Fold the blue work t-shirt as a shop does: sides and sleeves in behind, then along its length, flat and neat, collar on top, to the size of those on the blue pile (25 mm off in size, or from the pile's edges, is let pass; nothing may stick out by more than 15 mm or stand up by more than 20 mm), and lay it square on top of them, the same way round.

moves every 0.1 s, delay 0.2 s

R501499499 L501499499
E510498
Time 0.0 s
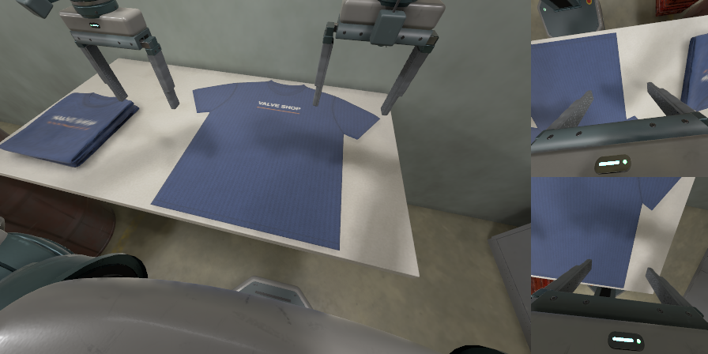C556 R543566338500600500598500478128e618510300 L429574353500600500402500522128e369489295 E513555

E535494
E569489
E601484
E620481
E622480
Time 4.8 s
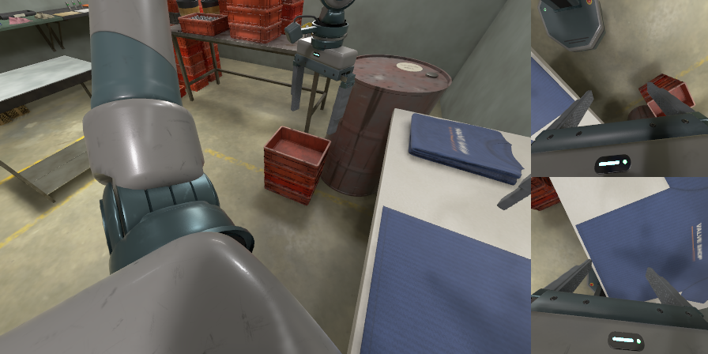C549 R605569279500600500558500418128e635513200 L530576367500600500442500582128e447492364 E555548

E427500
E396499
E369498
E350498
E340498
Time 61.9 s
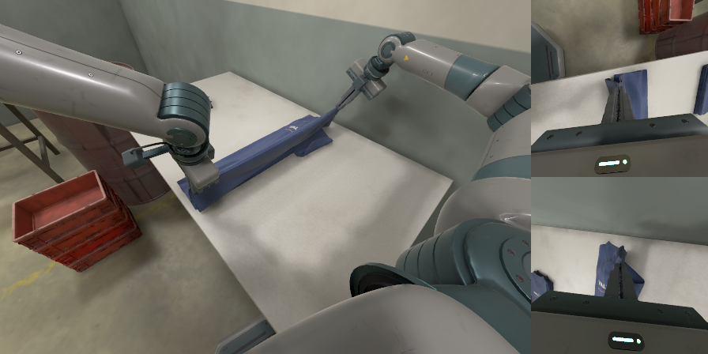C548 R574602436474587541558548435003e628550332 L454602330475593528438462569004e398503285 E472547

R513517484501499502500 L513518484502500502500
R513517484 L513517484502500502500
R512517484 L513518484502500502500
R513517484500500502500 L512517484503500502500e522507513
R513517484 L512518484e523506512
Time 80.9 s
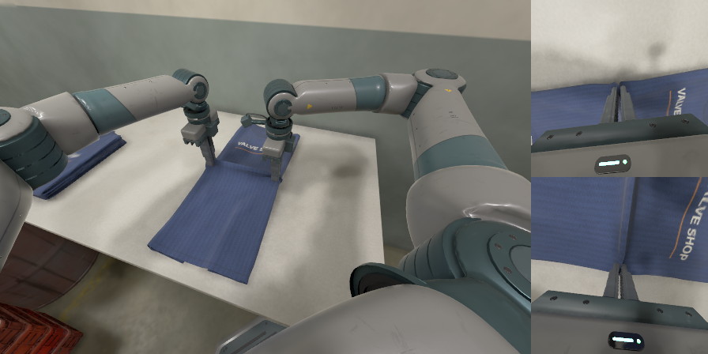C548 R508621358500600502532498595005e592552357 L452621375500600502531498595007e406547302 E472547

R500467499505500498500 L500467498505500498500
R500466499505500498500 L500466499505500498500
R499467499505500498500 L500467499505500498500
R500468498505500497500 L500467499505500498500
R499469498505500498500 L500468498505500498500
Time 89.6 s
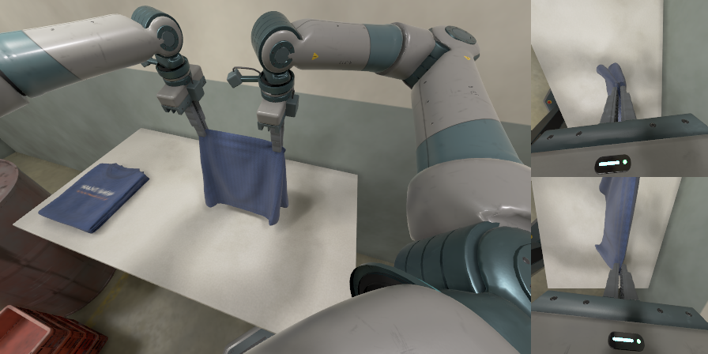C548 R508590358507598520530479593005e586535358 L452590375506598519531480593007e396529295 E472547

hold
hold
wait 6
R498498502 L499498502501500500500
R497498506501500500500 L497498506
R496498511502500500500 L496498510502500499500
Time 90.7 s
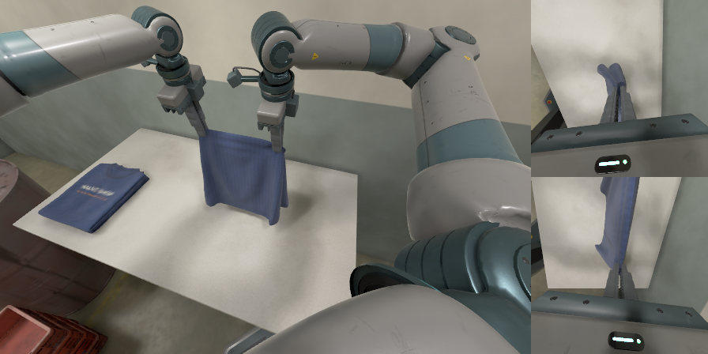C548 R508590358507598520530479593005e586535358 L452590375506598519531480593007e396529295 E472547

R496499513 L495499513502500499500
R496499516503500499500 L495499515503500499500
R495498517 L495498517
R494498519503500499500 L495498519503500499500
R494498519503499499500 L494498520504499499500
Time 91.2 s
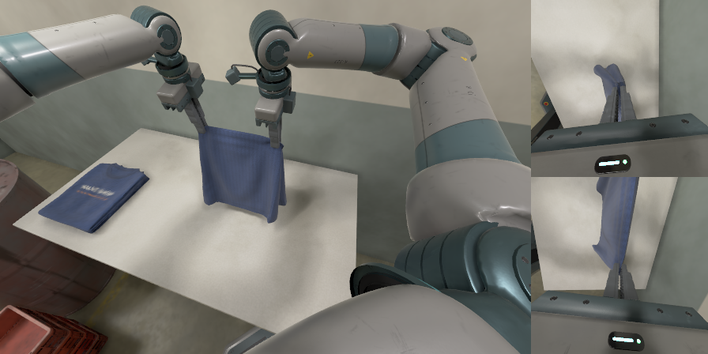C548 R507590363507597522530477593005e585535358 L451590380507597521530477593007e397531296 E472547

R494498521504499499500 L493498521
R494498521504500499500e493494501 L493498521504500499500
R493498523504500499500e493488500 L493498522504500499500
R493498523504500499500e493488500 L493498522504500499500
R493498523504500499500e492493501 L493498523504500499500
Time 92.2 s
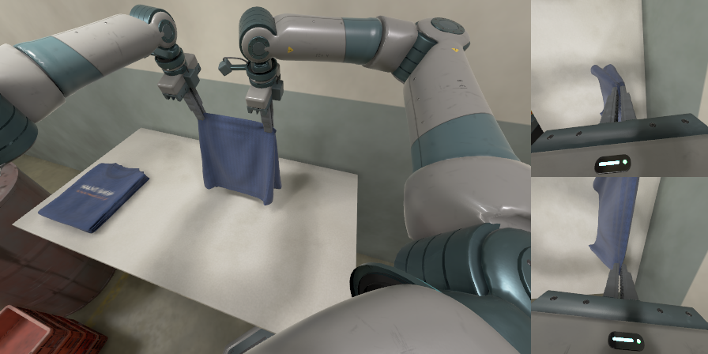C548 R502590381510595529529469591005e580532359 L446590399510595529529469590007e405534300 E472547

R494497520 L494498519504500499500
R494497519503499499500 L494498518
R494498518503499499500 L494498517503500499500
R495498516503500499500 L495498516503500500500
R496498514503500500500 L495498514503500500500
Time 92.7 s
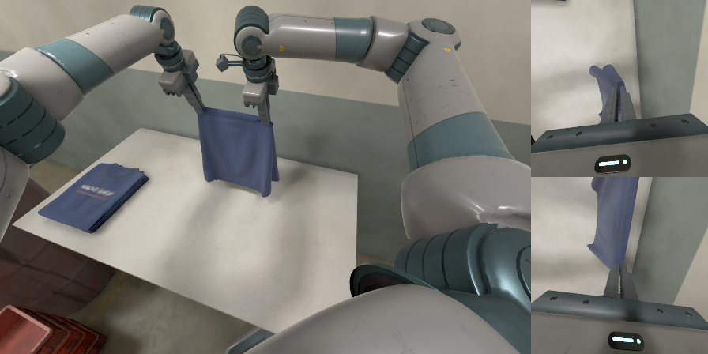C548 R500589390511594533529466589005e577532360 L444590408511594533529465589007e412536303 E472547

R496498512503500500500 L497498511
L497498506502499500500
hold
hold
L499498497501500500500
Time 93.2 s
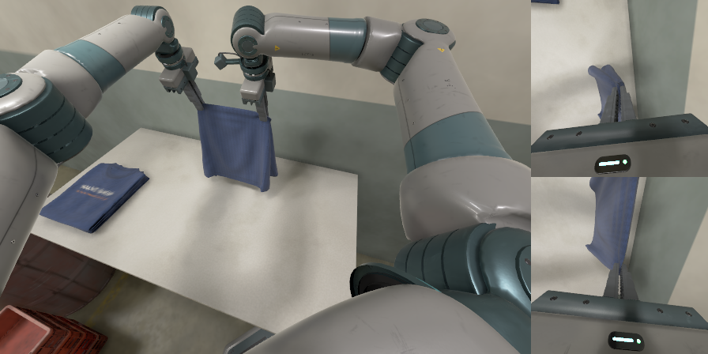C548 R498589395511593535528463588005e575533360 L442589413511593535529463588007e420538305 E472547

hold
hold
hold
hold
L500498496
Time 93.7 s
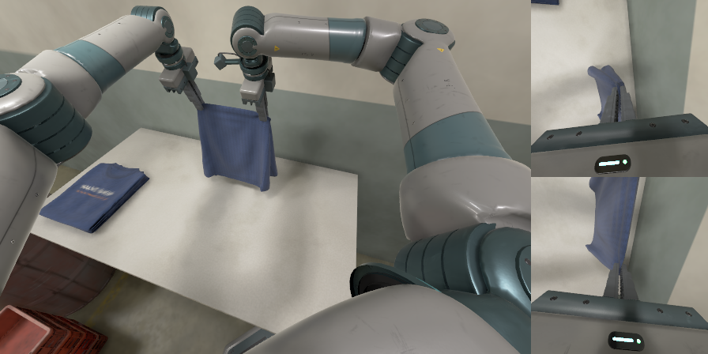C548 R498589396511593536528463588005e575533361 L442589414511593536529463588007e420538305 E472547

L500498495
hold
hold
hold
hold
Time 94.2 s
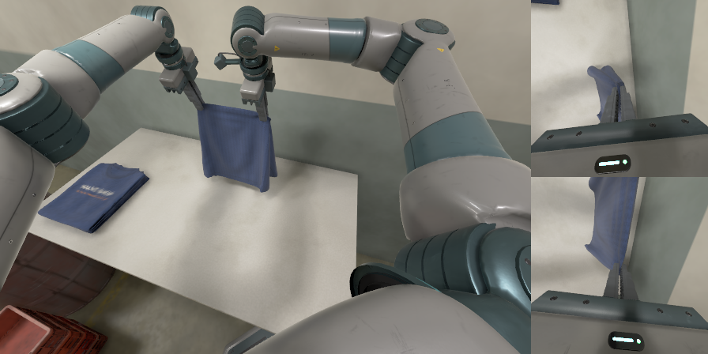C548 R498589396511593536528463588005e575533361 L442589413511593536528463588007e419538305 E472547

hold
hold
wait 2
B503503500
B508507500
R498499499 B513513500
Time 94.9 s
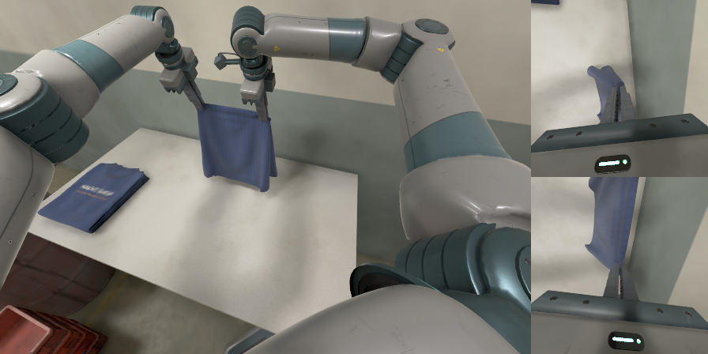C548 R498589396511593536528463588005e575533361 L442589413511593536528463588007e419538305 E472547

L496500498500500499500 B518518500
B524523500
B529528500
B533532500
B537536500
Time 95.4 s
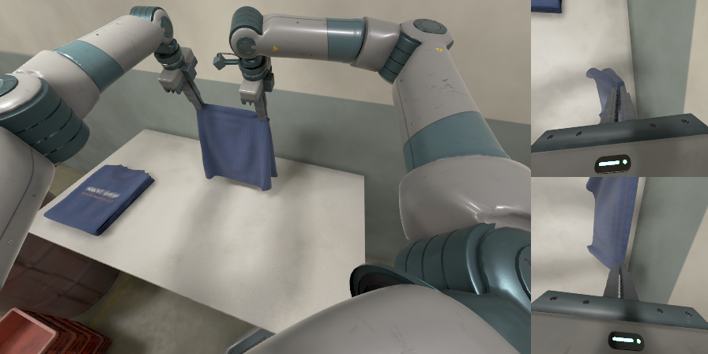C548 R497589396511593536528463588005e573533361 L441589413511593536528463588007e418538305 E472547

B541539500
B544543500
B547546501
B549548501
B551549500
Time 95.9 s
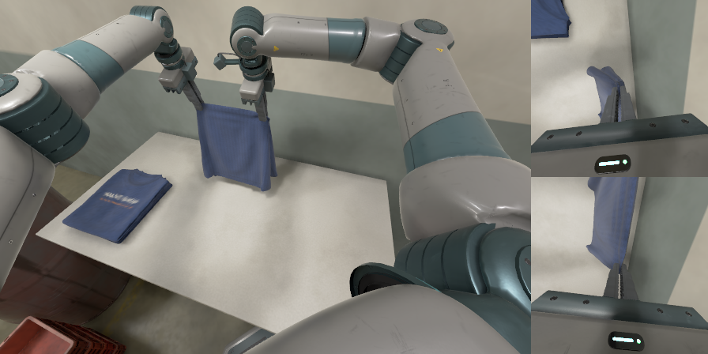C548 R498589396511593536528463588005e574533361 L442589413511593536528463588007e419538305 E472547

B552551500
B553552500
B553552500
B553551501
B552550501
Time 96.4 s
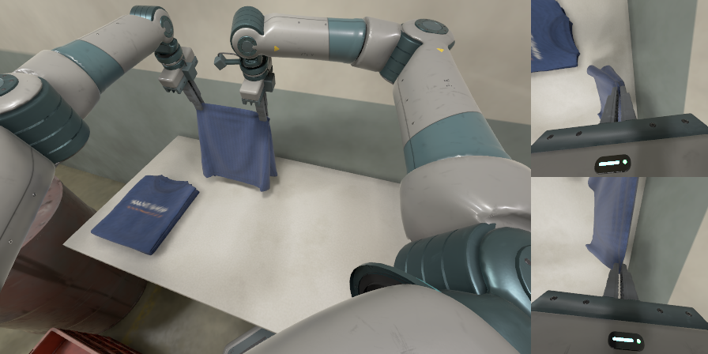C548 R498589396511593536528463588005e575533361 L442589413511593536528463588007e419538305 E472547

B550548500
B548547500
B545544500
B542541500
B539538500
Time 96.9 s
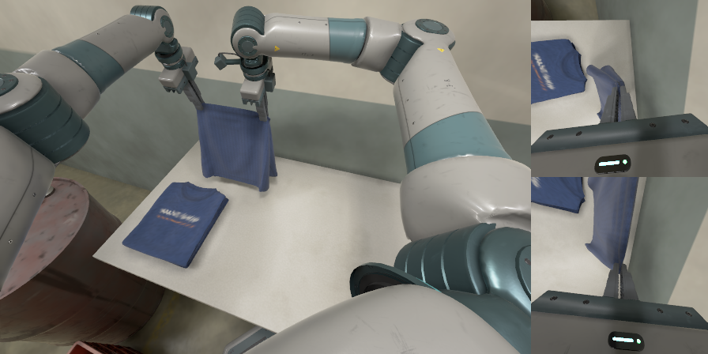C548 R498589396511593536528463588005e575533360 L443589413511593535528463588007e420538305 E472547

B535534501
B531530500
B526525500
B521520500
B516515501
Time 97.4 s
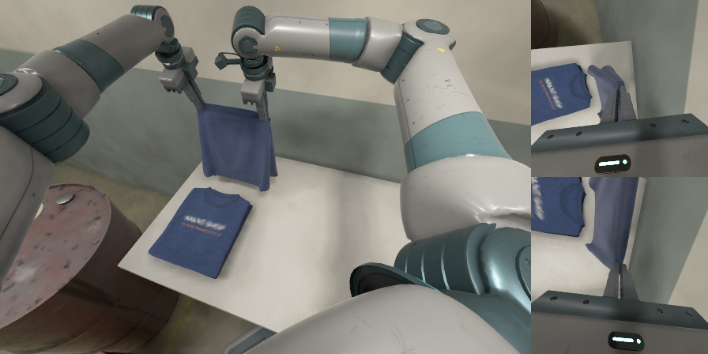C548 R499589396511593536528463588005e576533360 L443589413512593536528463588007e420537305 E472547

B511511500
hold
hold
hold
hold
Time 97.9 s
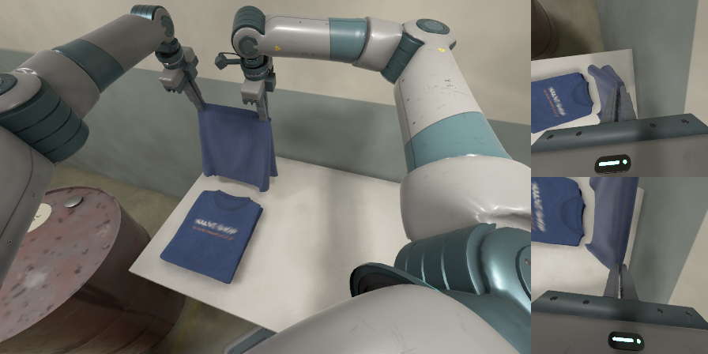C548 R499589395511593536528463588005e576533360 L443589413512593536528463588007e420537305 E472547

hold
hold
hold
hold
hold
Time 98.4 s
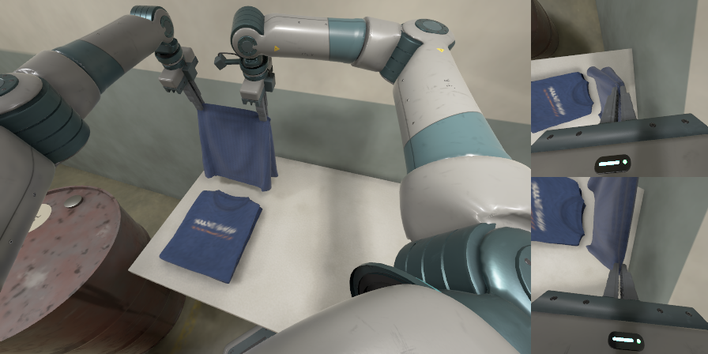C548 R498589396511593536528463588005e574533361 L442589413511593536528463588007e419538305 E472547

hold
L500499496
R499499498
hold
L499499497
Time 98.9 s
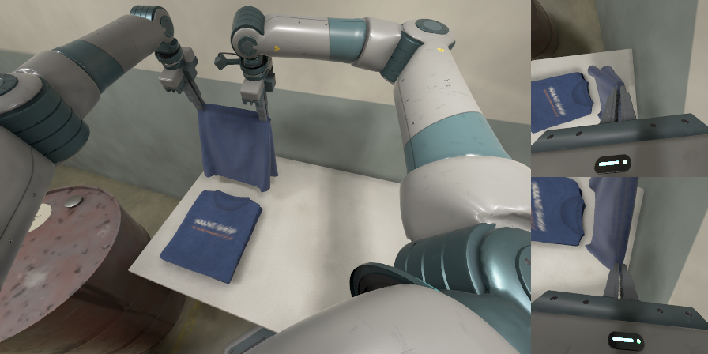C548 R498589396511593536528463588005e575533361 L442589413511593536528463588007e419538305 E472547

hold
E505502
E526509
E555519
E579528
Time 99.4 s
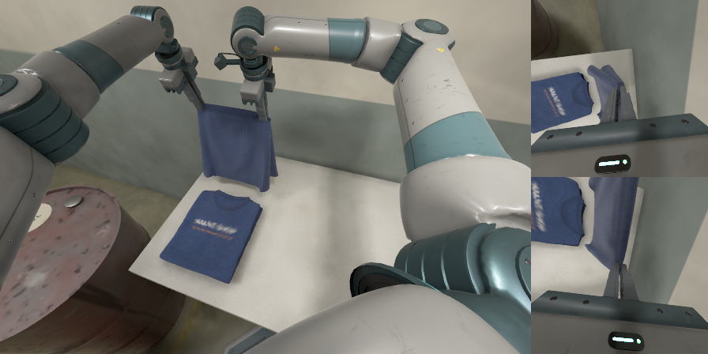C548 R499589396511593536529463588005e575533360 L443589413511593536529463588007e419538305 E472547

E584529
E565523
hold
hold
hold
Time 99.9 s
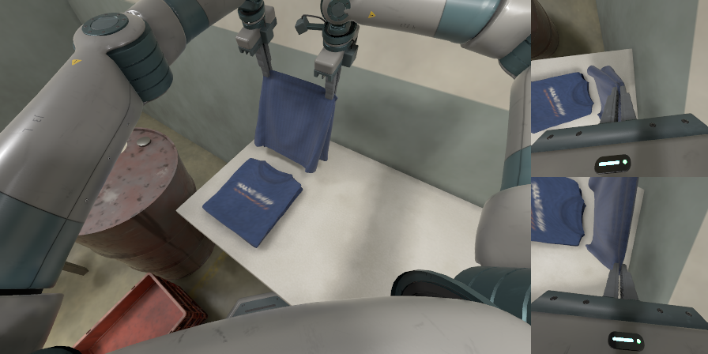C555 R554587388522593530556463574005e615530329 L508587423523593530556463574007e450535329 E492554

hold
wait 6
R499499499 L498499497
R498503500500499499500 L496504498500499500500
R497507501 L495509498
R495513501 L493514498
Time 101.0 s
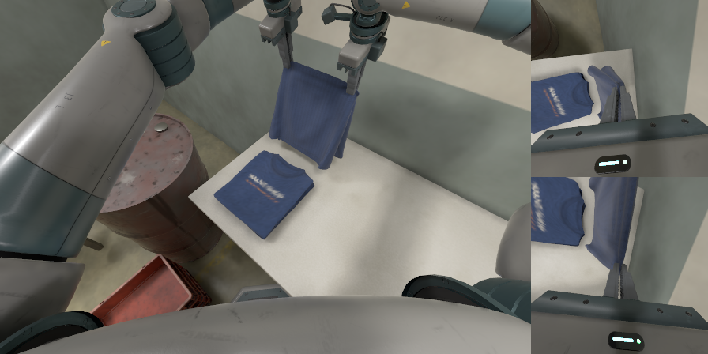C556 R563586385524593529560463570005e620530323 L519586423524593528560463570007e455535332 E495555

R493516500 L491517497
R491517496501499499500 L489518494501499499500
R488516493502499499500 L487517491502499498500
R486514488 L485514487
R483512484501500499500 L483511483
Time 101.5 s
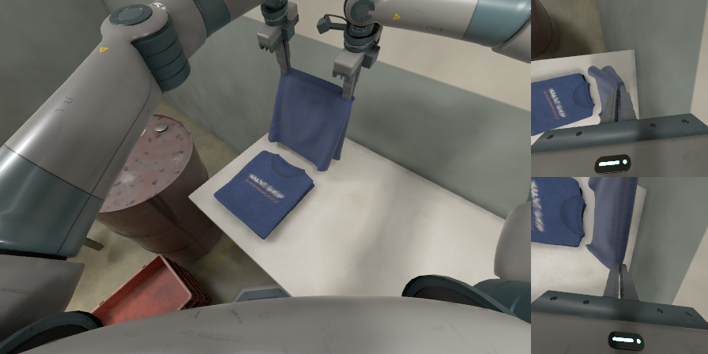C556 R562592385525593529559462571005e619532324 L516592422524593529560463571007e451538333 E495555

R482509481501500499500 L482508480501500499500
R481506479501500498500 L482506478501500498500
R481504477 L481505477e463502499
R481504476501500499500 L480504475
R480505475501500499500 L479504475501501499500
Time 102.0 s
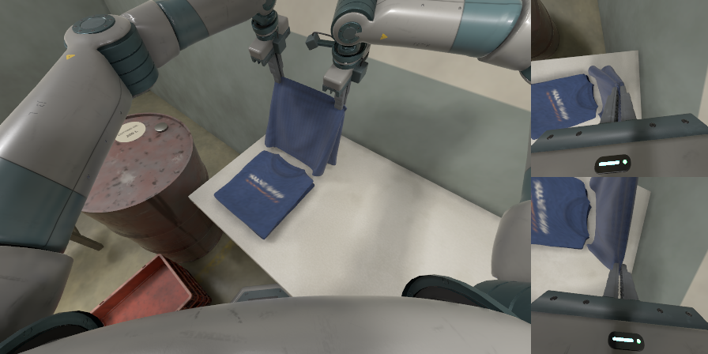C556 R556597380525592531558460571005e617534326 L511597417525592531559460571007e435541334 E495555

R480507475502500499500 L480506474501501498500
R480509476e485495508 L480509475
R480511477e483490508 L480512476500500499500
R481513478501500499500e483490508 L481513477501500499500
R482514478501500498500 L482514478501500499500
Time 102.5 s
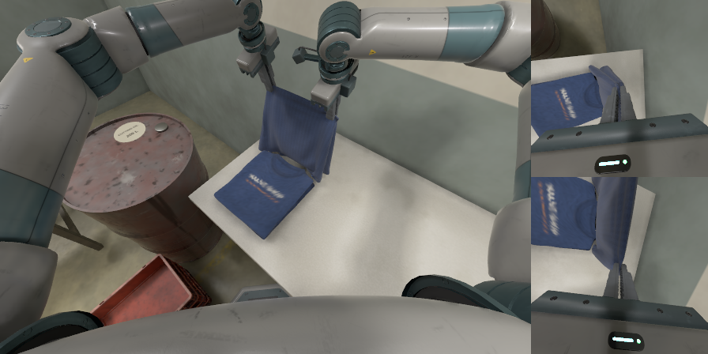C556 R549599371527591533558458570005e613534329 L503600408527591532558458570007e419541332 E495555

R485514480 L484514480
R487512483 L487513484
R492508489 L492509489
hold
hold
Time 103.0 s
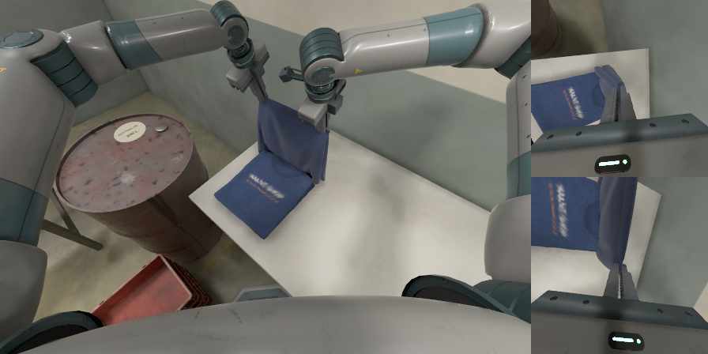C556 R543605364528590534557456569005e607532332 L497605400528590534558456569007e408544330 E495555

hold
L499498498
R499499499
hold
hold
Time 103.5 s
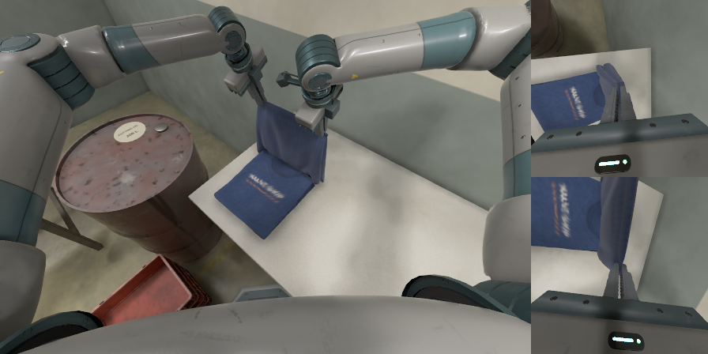C556 R541606362528590533557456569005e606533333 L496607399528590533558457569007e406545329 E495555

hold
L500499500
hold
hold
hold
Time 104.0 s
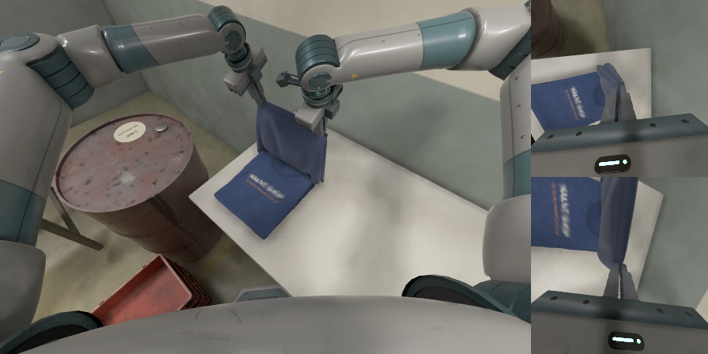C556 R541607362528590533557456569005e606533333 L496607399528590533558457569007e406545329 E495555

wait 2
R497502495501500500500 L497502495501500499500
R494506492 L494506492
R491511488501500499500 L490511489
R489514486 L488513487501500499500
R488516484501500499500 L487516485501500499500
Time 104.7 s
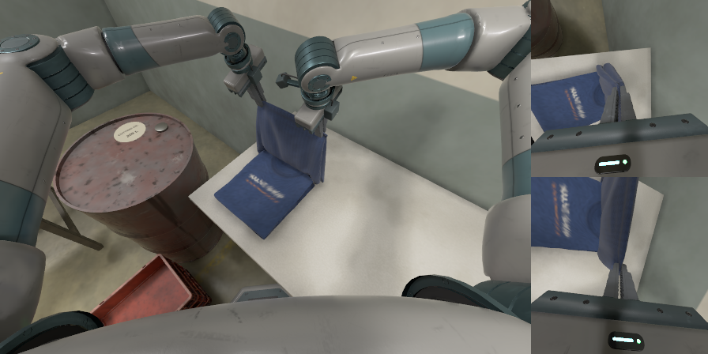C556 R541607362528590534557456569005e605533333 L496607399528590534558456569007e405546329 E495555

R486518483501500499500 L487517483
R486519482 L486519481501500499500e481511493
R485520481501500499500 L485520481501500499500e480510492
R484521480501500499500 L484521480501500499500
R484522480e474508510 L484522480501500499500
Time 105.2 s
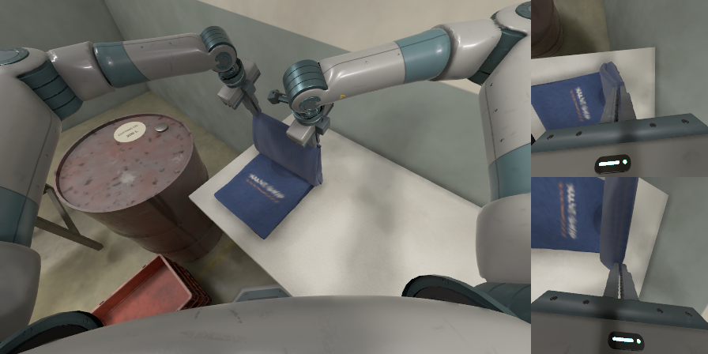C556 R536614356529589535557454568005e600537336 L491614393529589535557455569007e398549326 E495555

R484522480502500499500e471501510 L484522479501500499500
R484522480e469501509 L484522480501500499500
R484522480501500499500 L484522479501500499500
R484521480501500499500 L484522480501500499500
R485521481 L485521481
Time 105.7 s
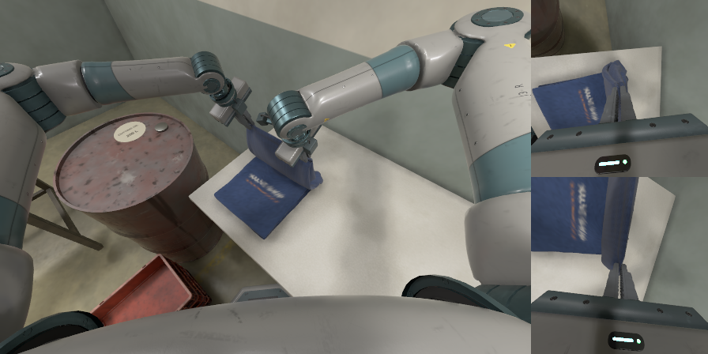C556 R530623349530588536556452568005e589540340 L485622386530588536556453568007e390553322 E495555

R486520481501500499500e470511507 L486519482501500499500
R487518483501500499500e469502506 L487518483501500499500
R488517484e470499505 L488517484501500499500
R490515486501500499500e475504504 L490515485501500499500
R492513488 L491513487
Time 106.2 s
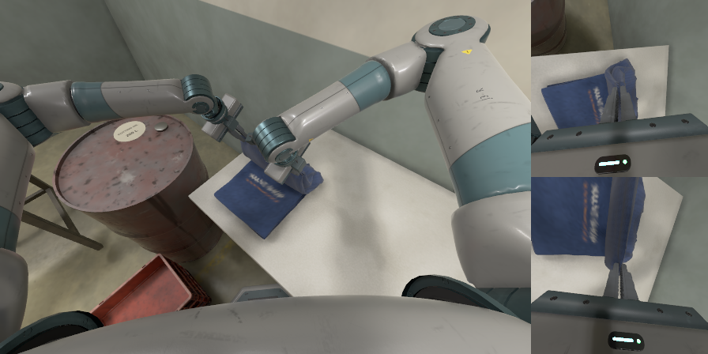C556 R525631342532587537556451567005e578544343 L479631379531587537556452567007e382559318 E495555

R495509491 L495508491
hold
hold
hold
hold
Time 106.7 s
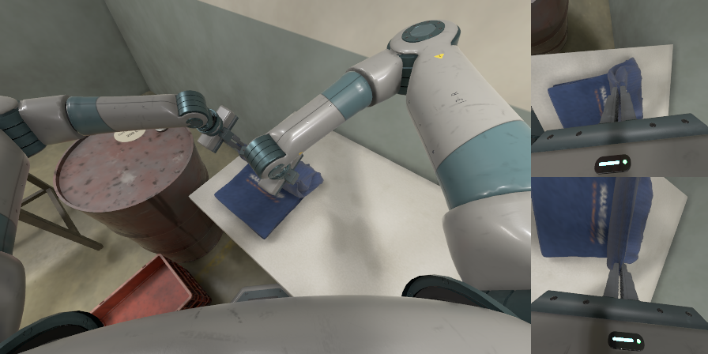C556 R521636338532587538555450567005e571546345 L476636375532587538555450567007e379562315 E495555

hold
hold
R502499499 L501500499
hold
hold
L501499499
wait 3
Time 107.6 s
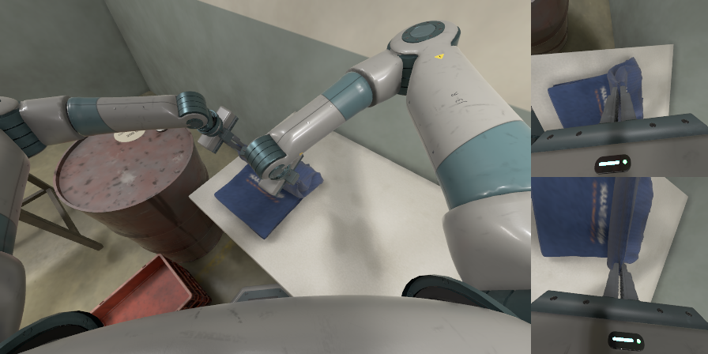C556 R522636338532587538555450567005e571546345 L476636375532587538555451567007e379563315 E495555

R503496501 L503495502
R505492504 L505492504
R507489507 L508488507
R508487508500500501500 L509486508
R509485509 L510484509500500501500
R510484510499500501500 L510483510499500501500
R511482511 L511482511
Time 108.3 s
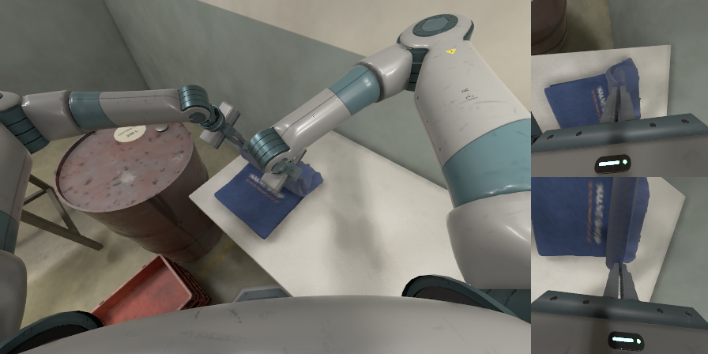C556 R524633340532587538556451567005e574543344 L478633378532587538555451567007e380561316 E495555

R512481512 L511482512499500501500
R512481513499500501500 L512480513
R513480514 L513479514499500501500
R513479514499500501500 L513478514499500501500
R514478514 L514478514499500501500
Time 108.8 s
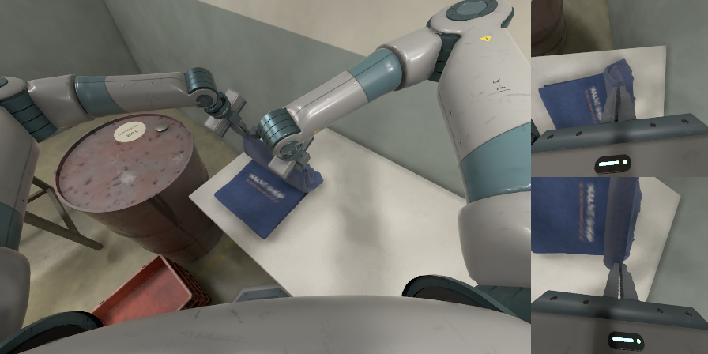C556 R528626345531588537556452567005e582538342 L482627383531588537556452568007e386557320 E495555

R514477515499500501500 L513477515499500501500
R514477515 L514477514
R514476516499501502500 L515476515499499501500
R514476517 L516475515498498500500
R514475518500502502500 L516475515498498500500
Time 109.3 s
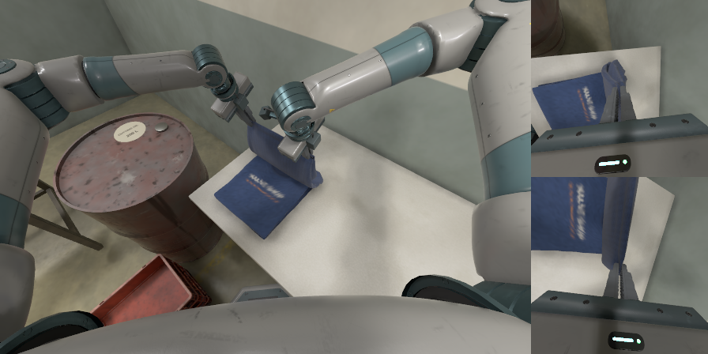C556 R533618352529589535557454568005e592532338 L487618389529589535557454568007e392552324 E495555

R514475518500502502500 L517475516498498500500e526485510
R513475518500503503500 L517475516498497500500
R513474518 L517474516498497500500
R513475518500503503500 L517475515497497500500
R514475519 L517474515
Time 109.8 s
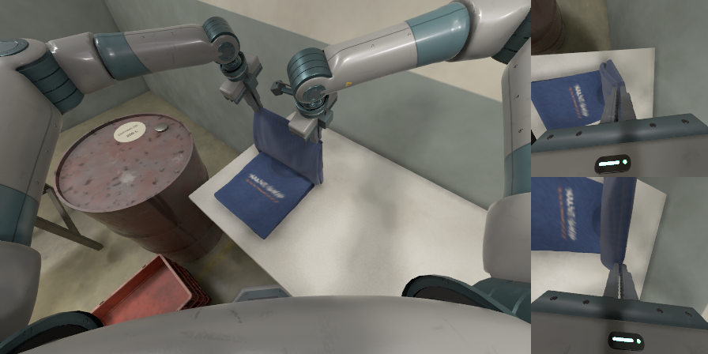C556 R538609359527590533560457567005e601526334 L494609395528590533555457572007e402546327 E495555

R513475519501503503500 L517475515497497499500
R512475520501503503500 L518476515497497499500
R511476521502505504500 L519476514497495498500
R510477521502505504500 L520477512496495498500
R509478522502506505500 L520478512496494497500
